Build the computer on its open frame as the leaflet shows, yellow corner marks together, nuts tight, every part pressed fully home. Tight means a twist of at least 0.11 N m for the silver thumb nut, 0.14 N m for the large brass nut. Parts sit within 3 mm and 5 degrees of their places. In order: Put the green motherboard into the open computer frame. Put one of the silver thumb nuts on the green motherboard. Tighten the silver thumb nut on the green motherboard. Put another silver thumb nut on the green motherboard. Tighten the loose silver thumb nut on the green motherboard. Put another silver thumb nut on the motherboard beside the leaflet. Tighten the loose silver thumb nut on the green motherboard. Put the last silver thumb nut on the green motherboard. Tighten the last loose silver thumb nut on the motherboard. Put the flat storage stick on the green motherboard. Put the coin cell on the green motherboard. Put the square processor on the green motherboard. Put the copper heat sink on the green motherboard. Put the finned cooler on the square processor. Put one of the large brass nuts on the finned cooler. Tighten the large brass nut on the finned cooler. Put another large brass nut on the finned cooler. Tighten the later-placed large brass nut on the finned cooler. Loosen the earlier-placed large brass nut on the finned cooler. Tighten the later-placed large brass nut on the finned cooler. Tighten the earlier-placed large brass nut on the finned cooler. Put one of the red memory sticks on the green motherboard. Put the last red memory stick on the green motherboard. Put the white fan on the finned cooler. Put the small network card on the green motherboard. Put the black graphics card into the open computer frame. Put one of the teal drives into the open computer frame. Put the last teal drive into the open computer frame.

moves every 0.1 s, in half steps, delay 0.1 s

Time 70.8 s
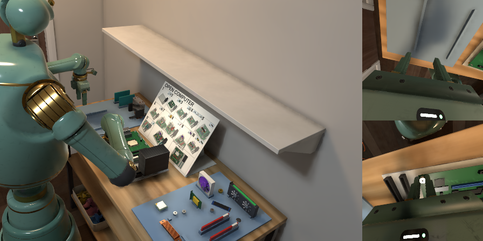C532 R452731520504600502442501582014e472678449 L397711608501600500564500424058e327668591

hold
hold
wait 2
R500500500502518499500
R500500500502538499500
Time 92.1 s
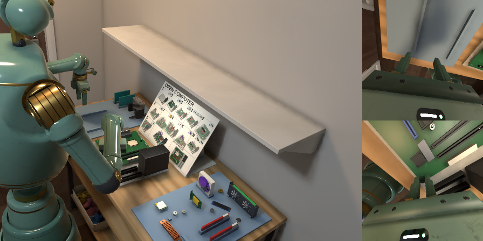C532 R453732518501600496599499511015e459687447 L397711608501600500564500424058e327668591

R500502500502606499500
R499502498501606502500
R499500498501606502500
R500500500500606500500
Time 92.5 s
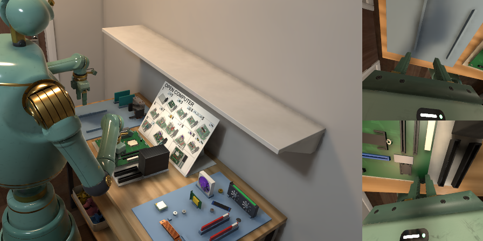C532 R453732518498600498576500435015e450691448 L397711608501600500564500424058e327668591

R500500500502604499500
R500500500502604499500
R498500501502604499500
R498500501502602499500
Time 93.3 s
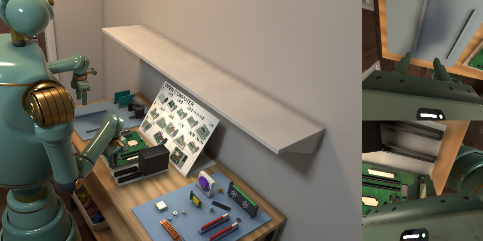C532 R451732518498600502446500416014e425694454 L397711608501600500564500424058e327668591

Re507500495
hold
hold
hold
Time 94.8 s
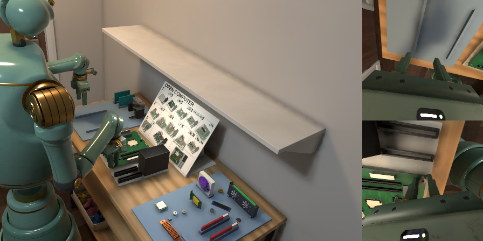C532 R451732518498600502443501418024e425694454 L397711608501600500564500424058e327668591

R500498500500500500505e533500487
R500480500e526500496
R502456499500500500497
R508460493500490500500
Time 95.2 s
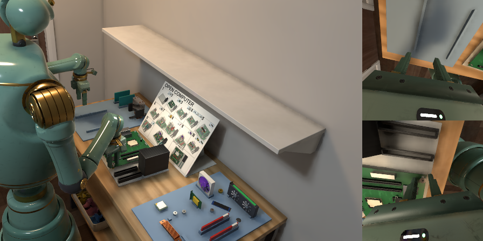C532 R451730518498600502443501418029e430694452 L397711608501600500564500424058e327668591

R517482483500476500500e509500494
R525494477498466501500
R528496474498464501500
R525494475500466500500e532498477
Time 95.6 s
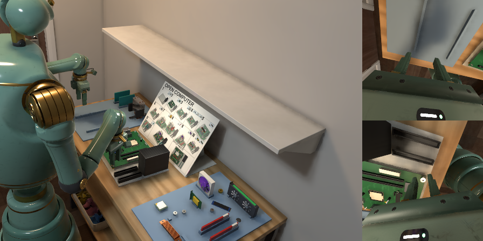C532 R455725515498600502457501410026e431694452 L397711608501600500564500424058e327668591

R523494478501466502500
R525496477499464503500
R525496477498464501500
R526496479500466500500
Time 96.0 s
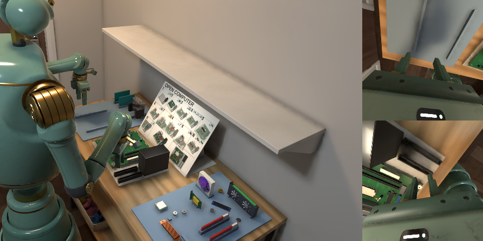C532 R461724510497600501483500402026e438694447 L397711608501600500564500424058e327668591

R525498477500466500500e543490468
R525498475500466500500e556486463
R525496475500466500500e558482462
R525494477500466500500e556478463
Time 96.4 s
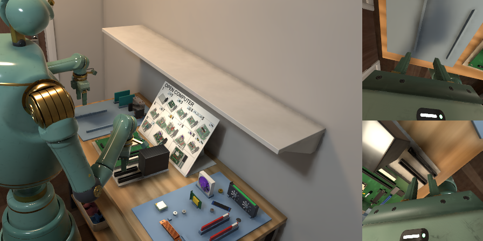C532 R467723505497600500509500400026e447692440 L397711608501600500564500424058e327668591

R525494477500466500500e551476465
R525496475499466503500e547476466
R525496475499466503500
R523496478500466500500
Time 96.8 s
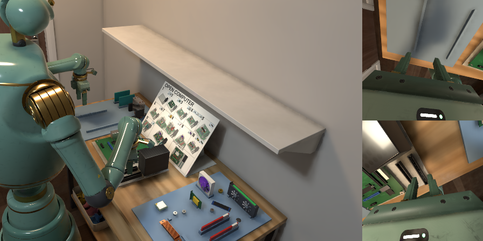C532 R473722500497600499535500406026e458687432 L397711608501600500564500424058e327668591

R523498478500464500500
R524498480500466500500
R526496479500466500500
R528498478498464501500
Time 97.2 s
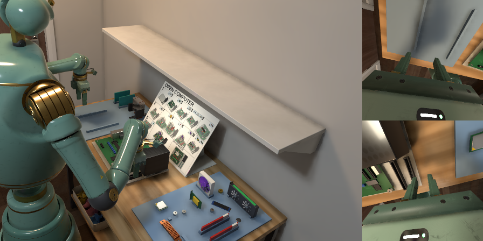C532 R478721495497600498559500419026e462684428 L397711608501600500564500424058e327668591

R530502477498464501500
R530502479500464500500
R529502480500462500500e501496487
R529500480500462500500
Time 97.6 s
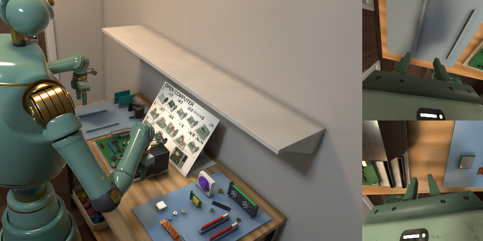C532 R485722490497600497579500438026e464682424 L397711608501600500564500424058e327668591

R530500477500464500500
R530500479500464500500
R531502481500462500500
R531502481500462500500
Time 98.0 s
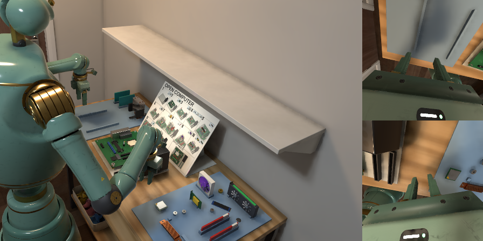C532 R492722486498600496593501463026e465680421 L397711608501600500564500424058e327668591

R530502479502464499500e501496491
R530502479502464499500
R529502480500462500500
R530502479499462498500
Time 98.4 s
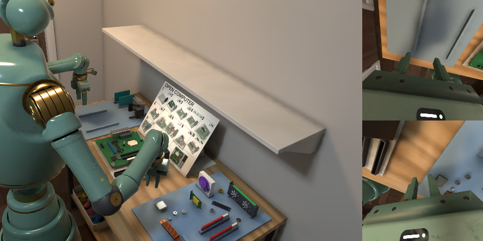C532 R499723482499600496600501491026e466679419 L397711608501600500564500423058e327668591

R533502480499464498500
R530500479500464500500e505494496
R530498479500462500500
R530500479500462500500
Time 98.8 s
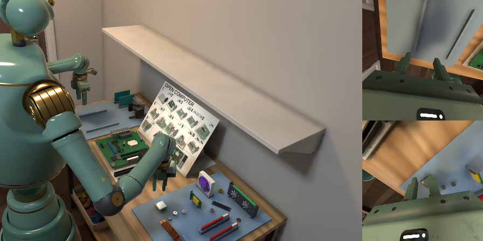C532 R506723478500600496598501519026e468677417 L397711608501600500564500423058e327668591

R531500481500462500500
R529502480500462500500
R529502480500464500500
R530502479502464499500
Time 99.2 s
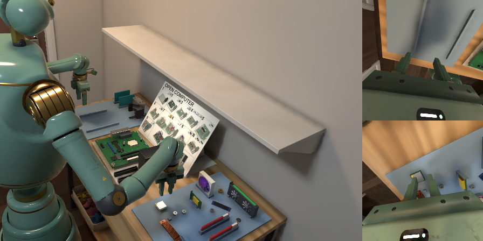C532 R513723474501600496588501547026e470675416 L397711608501600500564500424058e327668591

R532502477501462497500e503498497
R529506480499464498500
R526510483500466500500
R526510485500466500500
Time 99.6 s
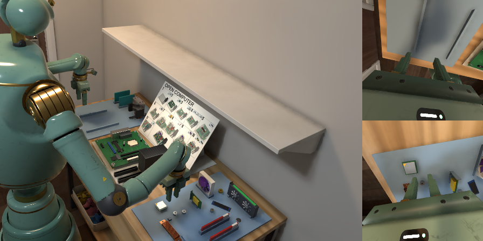C532 R520724470502600497572501570026e471674415 L397711608501600500564500424058e327668591

R526512485500466500500
R528514484500464500500
R529514486499464498500
R527512487499466498500
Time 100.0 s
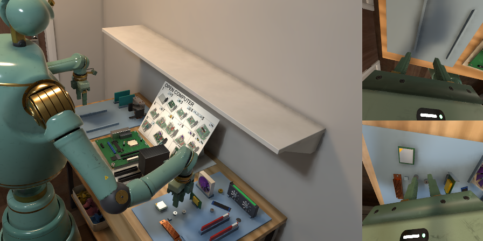C532 R526727467502600497550501586026e473673416 L397711608501600500564500423058e327668591

R526512485500466500500
R519514488502476499500
R507520495
R499516498
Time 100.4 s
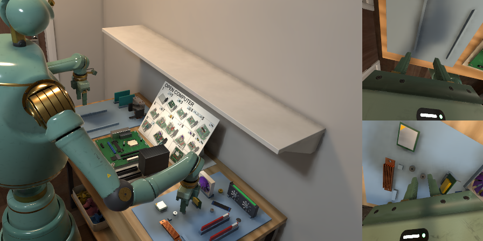C532 R531730464503600498529501596026e475672418 L397711608501600500564500424058e327668591

hold
R500500500
hold
hold
R503504501
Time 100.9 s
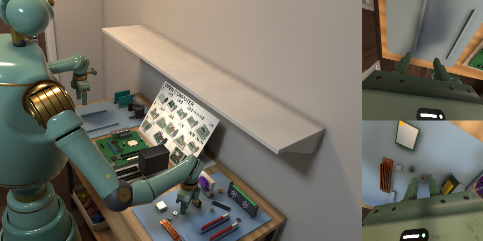C532 R531733464503600498529501596026e474673418 L397711608501600500564500423058e327668591

R504510500
R503514501
R500514500
hold
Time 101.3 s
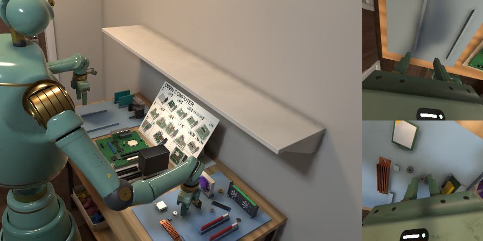C532 R532735465503600498529501596026e474673419 L397711608501600500564500424058e327668591

hold
hold
R497500499500500500474
hold
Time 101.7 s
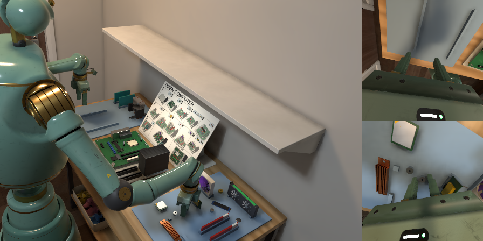C532 R532736465503600498529501596024e474673419 L397711608501600500564500424058e327668591

R500500500
hold
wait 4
R500476500e499498496
R496454501500498500500
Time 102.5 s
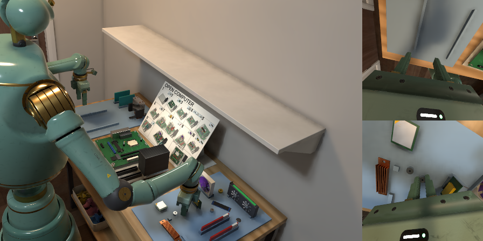C532 R532736464503600498529501596014e474673419 L397711608501600500564500423058e327668591

R483458507500488500500
R468474513498478501500
R462480517498474501500
R460480518501474502500
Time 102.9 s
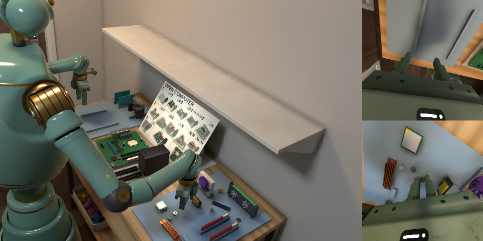C532 R528728466504600498520501598014e474672416 L397711608501600500564500424058e327668591

R460480518501474502500
R459482521501474502500
R453488527501470502500
R449492533500464500500e491510504
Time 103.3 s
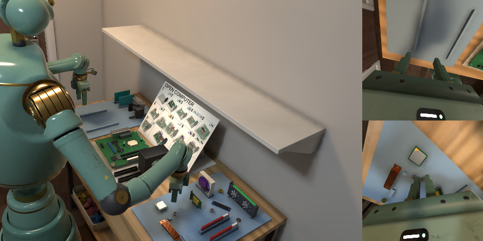C532 R519724471504600499500501600014e473672413 L397711608501600500564500424058e327668591

R446496537500462500500
R446496539501464502500
R446496539501464502500
R445496539501464502500e494512517
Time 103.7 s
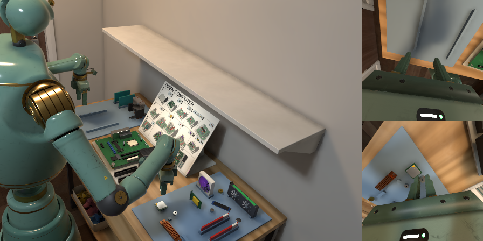C532 R507722478504600500473501596014e471674415 L397711608501600500564500424058e327668591

R445496539500464500500
R445496539500462500500
R446498539500462500500
R448498536501464502500e493516526
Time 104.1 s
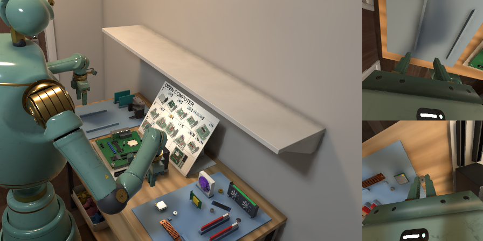C532 R494722487504600501447501584014e470676418 L397711608501600500564500423058e327668591

R446496537501464502500
R445496539500464500500
R449496544500464500500
R453498549501464502500e493516548
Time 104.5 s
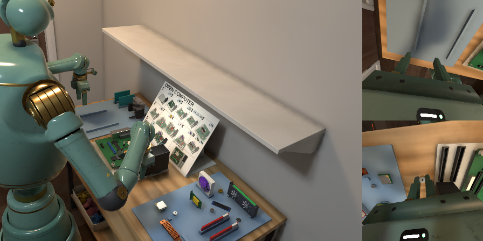C532 R482721495503600502425501566014e469679424 L397711608501600500564500424058e327668591

R455500550501464502500
R457500549500464500500
R457500549500464500500
R458500551501464502500e487510553
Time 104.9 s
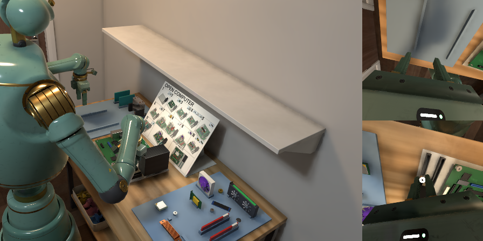C532 R472721506502600502410501543014e468682435 L397711608501600500564500424058e327668591

R458498551501462502500
R456498552502462499500
R455498550502464499500
R456498547500464500500e481506550
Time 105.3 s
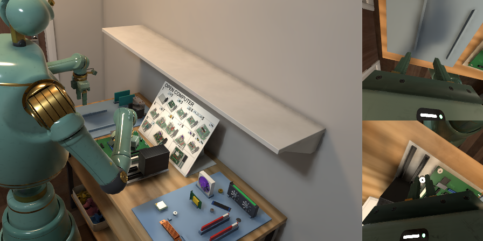C532 R462721517501600503401500516014e465684446 L397711608501600500564500423058e327668591

R456500547500464500500
R455500550502464499500
R455500550503464501500
R455498550501464502500
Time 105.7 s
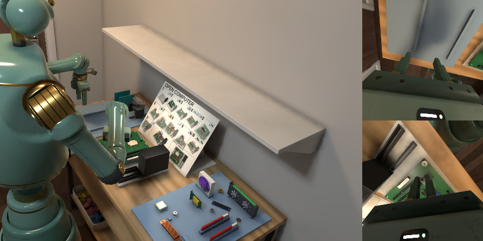C532 R452721527500600503401500488014e461684458 L397711608501600500564500424058e327668591

R455498548501464502500e473496552
R456498547502464499500
R456498547502464499500
R456500547500464500500
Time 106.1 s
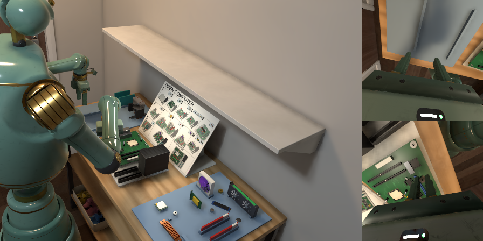C532 R442721538499600503408500461014e456683469 L397711609501600500564500423058e327668591

R455500550501464502500
R455498550503464501500
R457498549502464499500
R458500551502464499500
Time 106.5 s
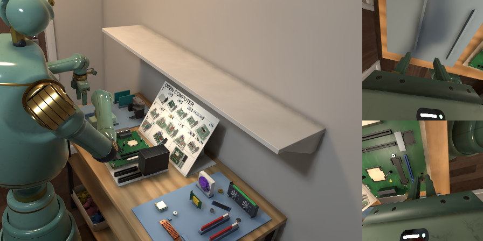C532 R433722549498600502423499437014e451680480 L397711608501600500564500424058e327668591

R461512548503464501500e484472547
R469522540501468502500
R484516524501480502500e496482523
hold
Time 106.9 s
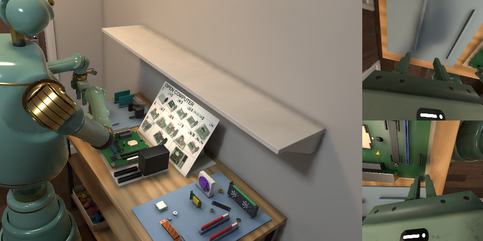C532 R425724559497600501442499418014e446674491 L397711609501600500564500423058e327668591

hold
hold
hold
hold
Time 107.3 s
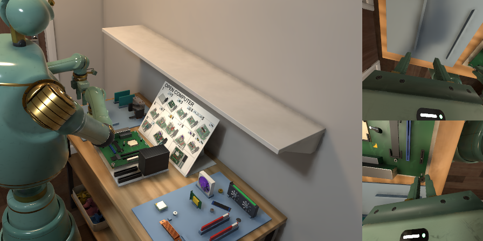C532 R424725560497600502445499417014e447673492 L397711608501600500564500423058e327668591

R500502500500504500500
R500504500500508500500e508494503
R500506500502514499500e514490503
R501506502502520499500
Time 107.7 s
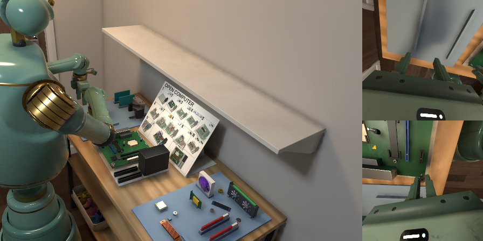C532 R424726560497600502441500419014e447672492 L397711608501600500564500424058e327668591

R501508502500522500500
R499508503500520500500
R500506500502516499500
R500504500502510499500
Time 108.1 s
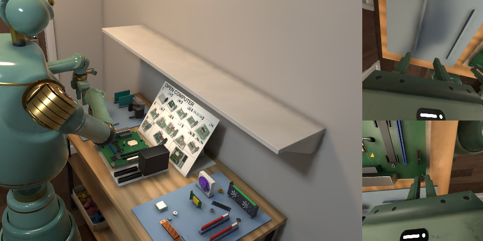C532 R424728561498600502429500429014e448672492 L397711608501600500564500424058e327668591

hold
R499500498500502500500
hold
hold
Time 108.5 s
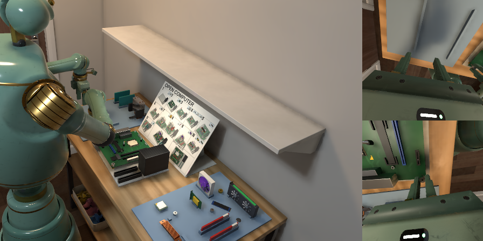C532 R424728560498600503427501432014e447672492 L397711608501600500564500423058e327668591

hold
R501500502
R501502502
R498504501
R498506501
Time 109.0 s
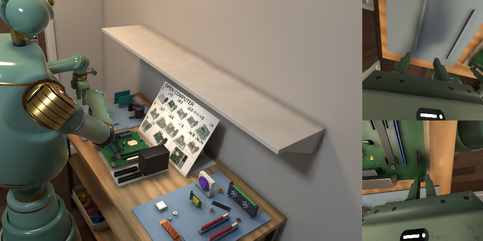C532 R424729561498600503427501432014e447672492 L397711608501600500564500424058e327668591

R500506500
R500504500
R500504500
R500504500
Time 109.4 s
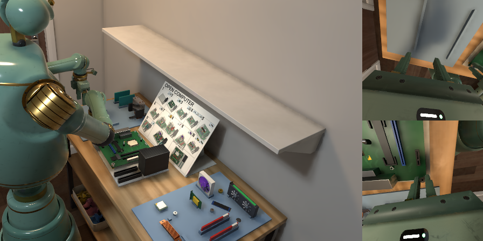C532 R424730561498600503427501432014e447672492 L397711608501600500564500423058e327668591

R500504500
R500504500
hold
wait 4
R500502500500522500500
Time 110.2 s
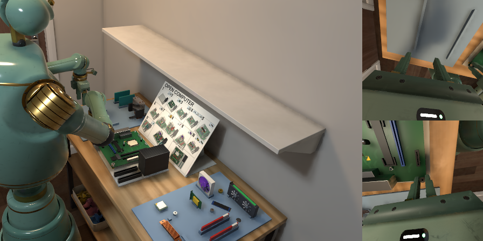C532 R424731561498600503427501432014e447672492 L397711608501600500564500423058e327668591

R500502500500548500500
R500502500500574500500
R500502500500596500500
R500502500501606502500
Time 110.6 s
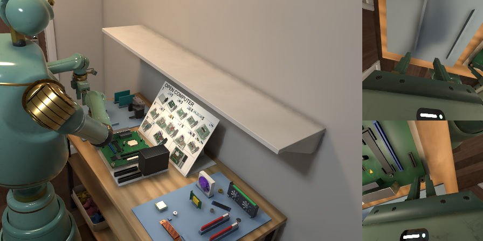C532 R424731561499600503409500459014e445673492 L397711608501600500564500424058e327668591

R500502500500606500500e495506498
R500502500500606500500
R500502500500606500500e499502498
R499502498500606500500e501500497
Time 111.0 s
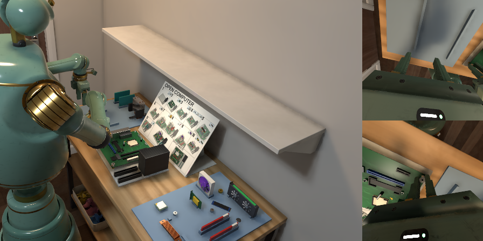C532 R425731562502600503407500537014e443675491 L397711608501600500564500424058e327668591

R499502498500606500500e503500497
R499502498500606500500e501500497
R499502498500606500500
R499502498500606500500e499502498
